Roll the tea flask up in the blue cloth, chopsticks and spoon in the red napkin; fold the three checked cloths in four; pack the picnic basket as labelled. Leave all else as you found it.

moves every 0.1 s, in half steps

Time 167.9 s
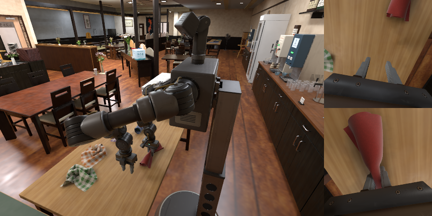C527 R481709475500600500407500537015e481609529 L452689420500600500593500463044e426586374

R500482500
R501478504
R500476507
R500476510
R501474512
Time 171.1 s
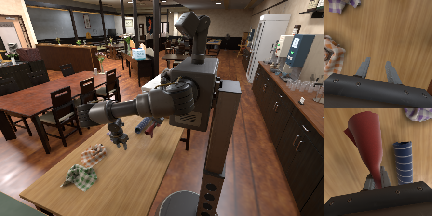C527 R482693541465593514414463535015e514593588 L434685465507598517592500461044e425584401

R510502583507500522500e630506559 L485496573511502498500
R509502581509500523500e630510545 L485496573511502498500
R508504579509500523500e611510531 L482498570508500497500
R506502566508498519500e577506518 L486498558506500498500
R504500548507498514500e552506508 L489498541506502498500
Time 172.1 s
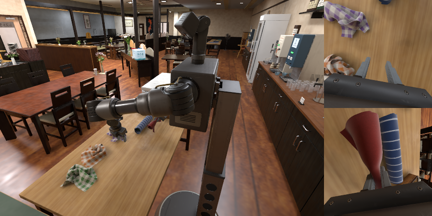C527 R484694565447582521424442530015e545595599 L429684485510596525591501460044e429586415

hold
hold
hold
hold
hold
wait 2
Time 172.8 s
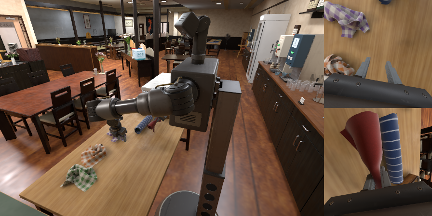C527 R484694565447582521424443530015e545595599 L429684485510596525591501460044e429586415

hold
hold
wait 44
R502504499
R502510499501500502500
R503518498503500505500
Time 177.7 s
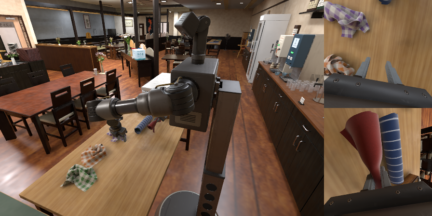C527 R484695565446582521424442530015e545596599 L429684485510596525591501460044e429586415

R504524499503500508500e511532488
R506524498502500506500e515534487
R506520498502500506500e515530487
R507514496
R509512496502500503500
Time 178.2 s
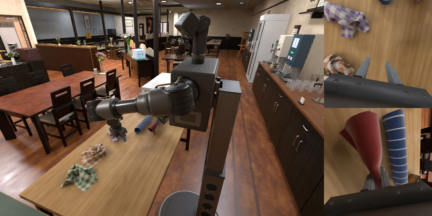C527 R485700564443579523427438529015e548603596 L429684485510596525591501460044e429586415

R511512495502500503500
R511512495502500503500
R513510494
R517510493
R519510492
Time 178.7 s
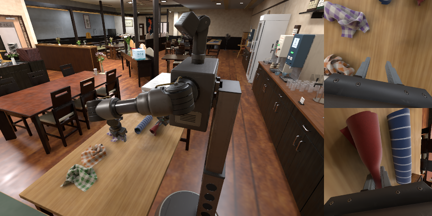C527 R489704563441577524428436528015e549607594 L429684485510596525591501460044e429586415

R519508492499500498500
R519508492498500497500
R519506492
R518506490499500496500
R519506489498500494500
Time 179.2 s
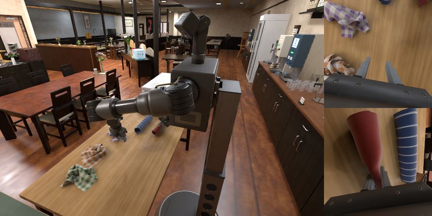C527 R494706561443579523427438529015e551608593 L429684485510596525591501460044e429586415

R522506490497500492500
R522504490496500491500
R522504490496500491500
R522504493496500491500
R518502495497500492500
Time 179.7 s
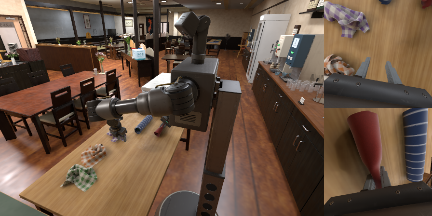C527 R499707558449583520422445531015e552607594 L429684485510596525591501460044e429586415

R511500495497500495500
R507500496
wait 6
R500500500
hold
hold
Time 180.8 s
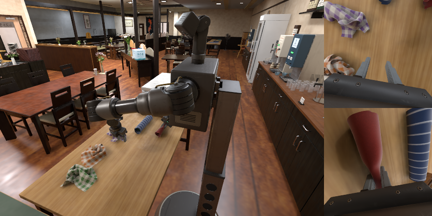C527 R501707558451585519421447531015e553606595 L429684485510596525591501460044e429586415

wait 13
R500500500501500497490
R502500499499500496500
R501500497497500492500
R502500499495500489504e484482508
R502500499495500489500
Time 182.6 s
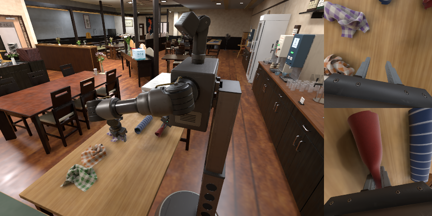C527 R501707558455587518419452532015e551604596 L430684485510596525591501460044e429586415

R503500501495500489514
R502500499495500489505
R503500501495500489500
R500498500495500489500
R500498500497500488515
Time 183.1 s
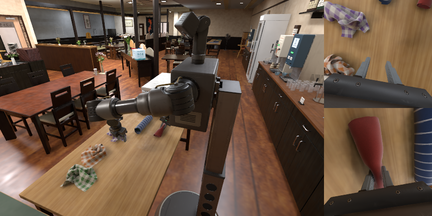C527 R501707558462592514415460534021e548601597 L429684485510596525591501460044e429586415

R502498499497500488500
R502500499495500489525
R500500500496500491500
R502500499496500491508
R502498499496500491500
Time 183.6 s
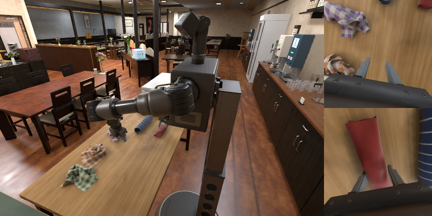C527 R502707558471595511412469535054e544599597 L429684485510596525591501460044e429586415

R502498499496500491505
R502494499496500491500
R503488498495500489506
R504480499495500486500
R507476503495500486505
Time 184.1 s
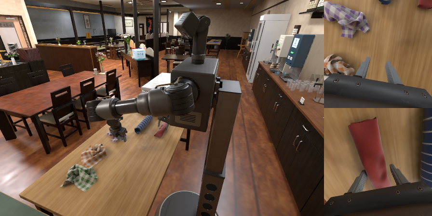C527 R503705557481598507409480536066e540596598 L429684485510596525591501460044e429586415

R507470514495500486500
R509466528494502485506
R510462544493500483500
R511464555492500481500
R509468552494500485500
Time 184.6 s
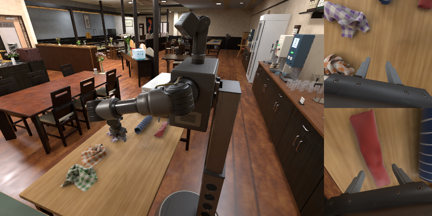C527 R505696566495600502407495537077e541587601 L429684485510596525591501460044e429586415

R505476540495500489500
R505486521498500494500
hold
hold
hold
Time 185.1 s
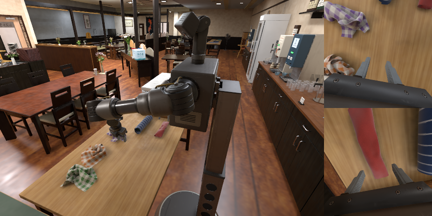C527 R506693571500600500407500537077e542584602 L429684485510596525591501460044e429586415

hold
R488494493500500500489e484494498 L498498501497498502497
R475484485500500500478 L498498504492498503505
R457474479 L497496507488498503500
R446470474500500500486 L497494507485498506500
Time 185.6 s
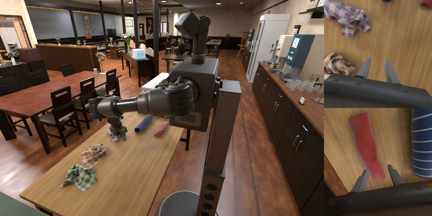C527 R501690568500600500407500537055e538583601 L429684486509597521592500461039e430585419

R435472469 L497494507483498507500
R430476465500500500496 L499494506486498507500
R426484463 L501496504489500505500
R420490460500500500497 L498496504492500503500
R417492460e417500460 L497496502492498503500
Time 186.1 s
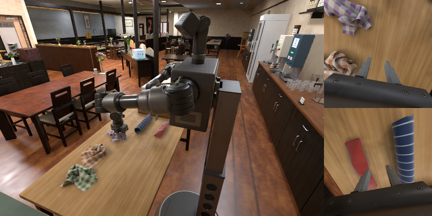C527 R481685558500600500407500537045e521583595 L429682488504600509592500462039e433583428

R416492458500500500497 L497496502492498503500
R416492458 L499496503492500503500
R417492460500500500496 L499496503492500503500
R414492459 L499496503493498504500
R416492462 L499496503493498504500
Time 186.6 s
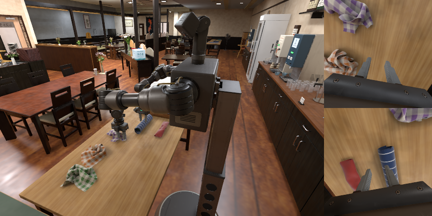C527 R459683548500600500407500537038e501583582 L428681488501600502593500463039e435582434

R430494468
R450494476 L500498500496500501500
R474496486
hold
hold
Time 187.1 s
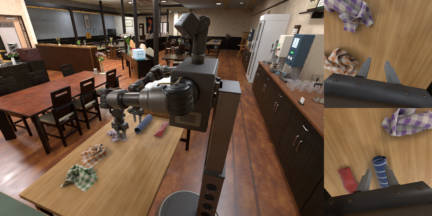C527 R450682543500600500407500537038e493583574 L428681488500600500593500463039e437581436

hold
hold
hold
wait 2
L499500498
hold
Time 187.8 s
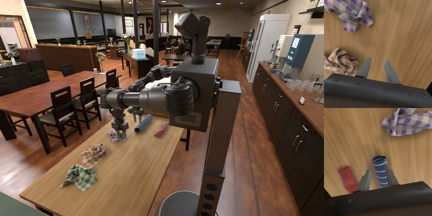C527 R450682543500600500407500537038e493583574 L428681488500600500593500463039e437581436

hold
hold
B504500500
B515500498
B529500496
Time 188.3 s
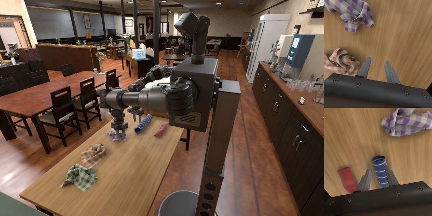C527 R449681544500600500407500537038e491583575 L426680489500600500593500463039e434581437

B542500495
L491508504 B550500494
R492506503 B551500493
B547500493
B539500494
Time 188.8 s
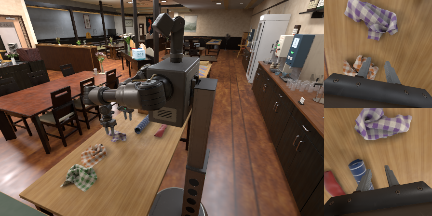C527 R426682556501600500408501539038e470583585 L402682501501600500592499461039e410582448

B525500495
B510500498
hold
hold
hold
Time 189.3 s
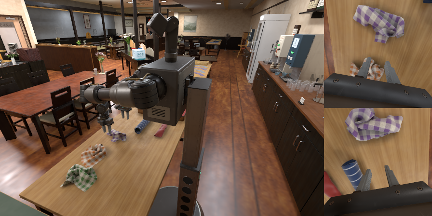C527 R422682558500600500408500540038e465583588 L398681504500600500592500460039e404582452

hold
hold
hold
hold
hold
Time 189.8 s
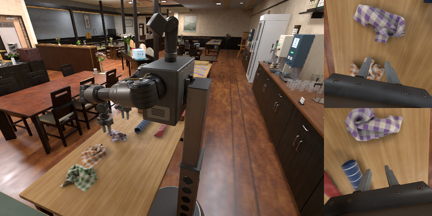C527 R421682559500600500408500540038e465583588 L397681504500600500592500460039e404582452

hold
hold
R496500498 L498500497 B500500499
R494500495500498500500 L498500494500498500500 B500500496
R492500491 L496500491 B500500492
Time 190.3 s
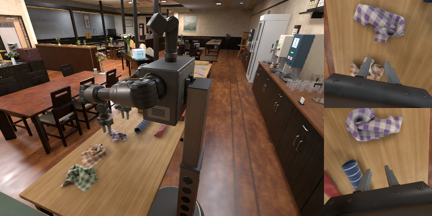C527 R421682558500600500408500540038e465583588 L397681504500600500592500460039e404581451

R493500490500498500500 L497500488500498500500 B500500489
R490500490500496500500 L494500485500496500500 B500500486
R485500486500496500500 L493500483500496500500 B500500483
R480500482500494500500 L491500480500494500500 B500500480
R478498479500494500500 L489500473500494500500 B500500479
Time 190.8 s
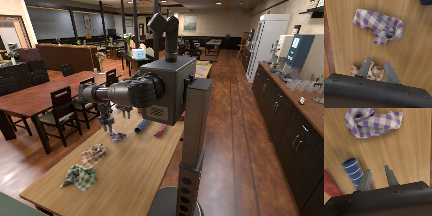C527 R423682560500600500409500542038e469584588 L399681507500600500591500458039e401582454

R476498475500494500500 L489498469500494500500 B500500478
R472500473500492500500 L486498466500492500500 B500500479
R470500470500492500500 L485500464500492500500 B500500479
R470500470500492500500 L486502461500492500500 B500500480
R471500471501492502500 L485500464500492500500 B500500481
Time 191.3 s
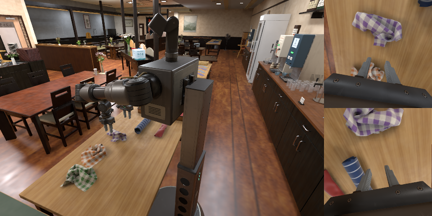C527 R425682562500600500410501543038e473584585 L399681508500600500590500457039e396582456

R473500475501492502500 L486500466500492500500 B500500484
R474498476500492500500 L489500469500492500500 B500500486
R475498478500494500500 L491500472500494500500 B500500490
R479500480500494500500 L489498476500494500500 B500500493
R483500482 L491500480
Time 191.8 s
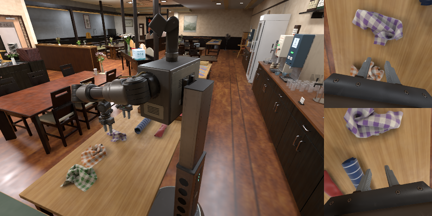C527 R423682560500600500409500542038e473584580 L399681507500600500591500459039e392582454

R487500487500496500500 L493500483499496498500
R490500490 L497500488
R494500495 L497500492500498500500
R498500497
hold
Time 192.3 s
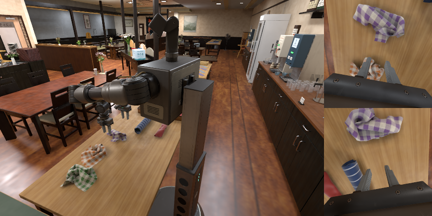C527 R421682558500600500408500540038e471584578 L397681504500600500592500460039e390582452

hold
hold
R519498497500498500500 L501520516500498500497
R540496495 L504542531500498500504
R550496495500496500500 L506554542500498500500
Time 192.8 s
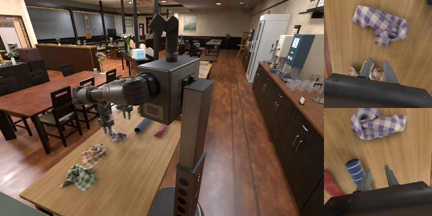C527 R425681557500600500408500539038e474584581 L398686507501600500592499461033e393585455

R550498495 L508552543501496502500
R549498493500496500500 L506550542501496502500
R545498491 L505550535
R529498493500498500500 L504550524
L505548514500498500497
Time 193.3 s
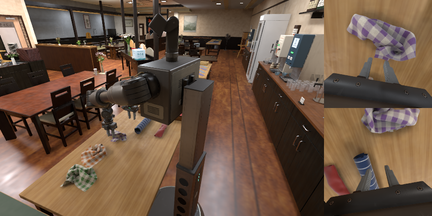C527 R436681556500600500407500537038e480585588 L399700517501600500593499463033e404595466

L504544509
L506542508501500502507
L505530504
L500516500
L499510498
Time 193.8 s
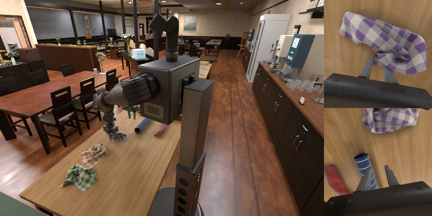C527 R436681556500600500407500537038e480585588 L400708518500600500593500464030e411601470

L499510498
L500512500
L500510500500500500496
L502506499
L504506499500500500491
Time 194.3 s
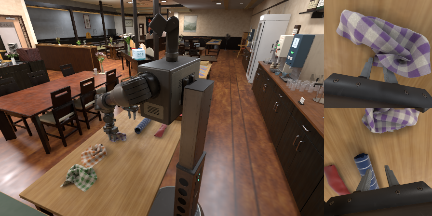C527 R436681556500600500407500537038e480585588 L400710518500600500593500463023e413603471

L506506498
L505506497500500500495
R500500500
L503506498500500500497
L505506497
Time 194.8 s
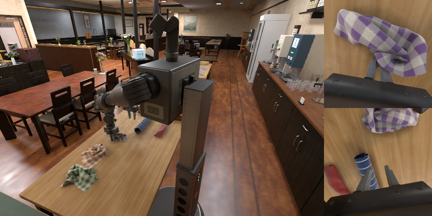C527 R436681556500600500407500537038e480585588 L401710517500600500593500463013e412603470

L505506497500500500496
L508506497
L506506498498500501497
L508506497
L505506497500500500504
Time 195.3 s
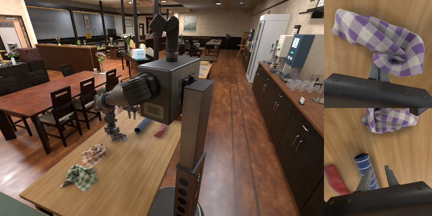C527 R436681556500600500407500537038e480585588 L402710517500600499593500463002e412603470

hold
L503506498500500500495
hold
hold
hold
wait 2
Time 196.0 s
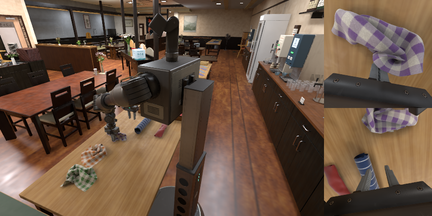C527 R436681556500600500407500537038e480585588 L402710517500600500593500463002e412603469

L501502497
L499496496
L498486497
L498476497
L498472497
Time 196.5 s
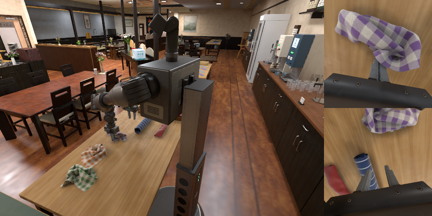C527 R436681556500600500407500537038e480585588 L402706516500600500593500463002e409601468

L497474495
L493470490e475472488
L489464483
L483460478
L478456471
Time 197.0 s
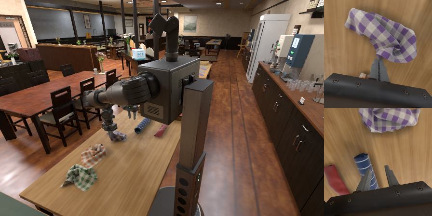C527 R436681556500600500407500537038e480585588 L400699513500600500593500463002e402594463

L477452470
L478452471
L479454469
L480458463
L479460459
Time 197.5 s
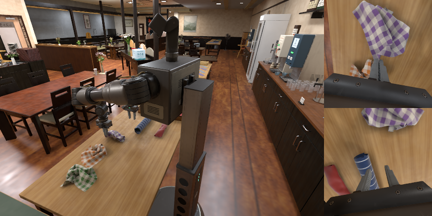C527 R436681556500600500407500537038e480585588 L394686504500600500593500463002e392586453

L482466456
L483466454
L485470452e474472455
L486474461
L491482472
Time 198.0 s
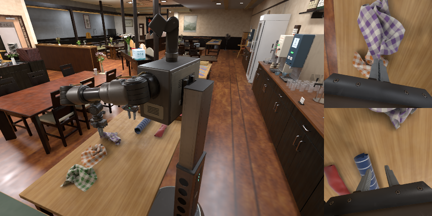C527 R436681556500600500407500537038e480585588 L390679494500600500593500463002e386579441

L495490486
hold
hold
hold
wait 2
L501500502
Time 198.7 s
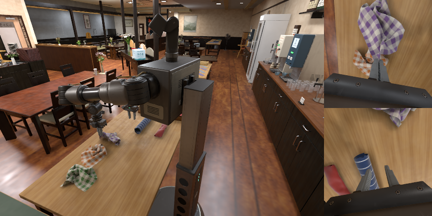C527 R436681556500600500407500537038e480585588 L389677492500600500593500463002e385578440

hold
hold
hold
hold
R502498496496500501500 L506482498
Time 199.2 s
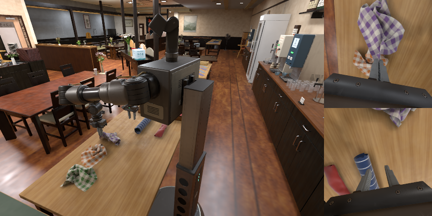C527 R436681556500600500407500537038e480585588 L390677492500600500593500463002e385578440

R503496493491500504500 L514462500
R504494488483500507500 L524436500
R507494486480500509500 L532422497
R507494486478500510500 L537412497e493430497
R507492486478500510504 L535412495e496416505
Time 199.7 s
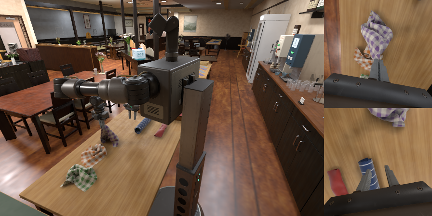C527 R437680553494599486407500537038e488586593 L396662492500600500593500463002e383568438

R507490486477500509500 L536414492e501416504
R510492483477500509507 L535422488e502422499
R509490482478500510500 L535426484e505422497
R510490479480500509510 L535428481e509418496
R510490479480500509500 L535430481e510426493
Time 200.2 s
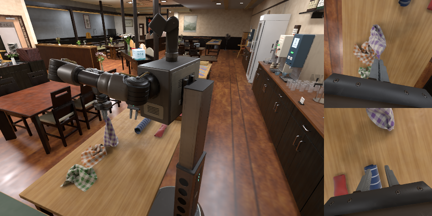C527 R440677548486593466407500537038e498589599 L405640488499600500593500463002e384547438

R511490478478500507514 L533428480e509436489
R511490480478500507500 L533428480e509444484
R510492479478500507503 L534428479e512442485
R511492480480500509500 L535428481e520426484
R510490483480500509500 L534432479e523424484
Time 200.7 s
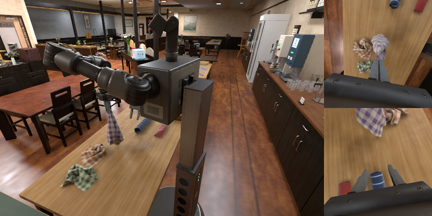C527 R442675543480584449407500537055e507593603 L414621483500600500593500463002e387530434

R510492486483500507500 L529446483e520444487
R507492488487500506500 L522460490
L509482496
hold
L497500499
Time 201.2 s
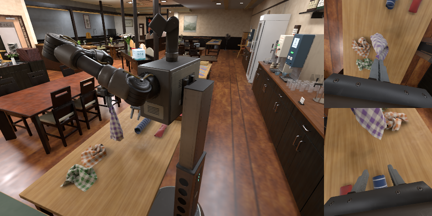C527 R444674541477579443407500537055e512595604 L418614481500600500593500463002e390521432

hold
hold
hold
R502500499
R502500499 L501500502
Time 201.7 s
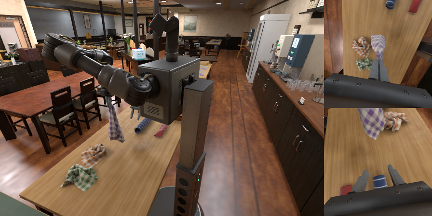C527 R444674541477579443407500537055e512595604 L418614481500600500593500463002e390521432

hold
hold
hold
hold
hold
